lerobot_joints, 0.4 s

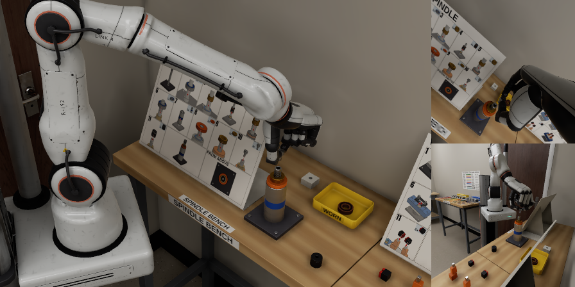R joints 17 -6 124 31 53 -96, 526 -9 204, 2 2 -100, 80 60 3, 4, tips 24 48 154, 26 83 156, 9 64 89, -14 62 79, -31 60 72. Torso joints 579. Base. Camera 23 -1036 1078, 25 76 -60, 95 -31 1
{"j1.pos": 17.0, "j2.pos": -5.5, "j3.pos": 124.4, "j4.pos": 31.0, "j5.pos": 53.5, "j6.pos": -96.2, "grip.pos": 3, "thumb_x.pos": 24.0, "thumb_y.pos": 48.2, "thumb_z.pos": 154.0, "index_x.pos": 26.0, "index_y.pos": 82.6, "index_z.pos": 156.1, "middle_x.pos": 9.2, "middle_y.pos": 64.1, "middle_z.pos": 88.6, "ring_x.pos": -14.0, "ring_y.pos": 61.5, "ring_z.pos": 79.1, "little_x.pos": -31.3, "little_y.pos": 59.6, "little_z.pos": 72.5, "t1.pos": 578.6, "forward.pos": 0.0, "left.pos": 0.0, "turn_left.pos": 0.0}

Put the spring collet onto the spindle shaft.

{"j1.pos": 17.4, "j2.pos": -4.8, "j3.pos": 125.9, "j4.pos": 32.0, "j5.pos": 52.0, "j6.pos": -97.2, "grip.pos": 0, "thumb_x.pos": 24.6, "thumb_y.pos": 51.2, "thumb_z.pos": 152.5, "index_x.pos": 26.6, "index_y.pos": 79.1, "index_z.pos": 154.7, "middle_x.pos": 9.3, "middle_y.pos": 64.1, "middle_z.pos": 88.5, "ring_x.pos": -14.2, "ring_y.pos": 61.9, "ring_z.pos": 78.7, "little_x.pos": -30.7, "little_y.pos": 59.5, "little_z.pos": 72.6, "t1.pos": 578.6, "forward.pos": 0.1, "left.pos": 0.0, "turn_left.pos": 0.0}
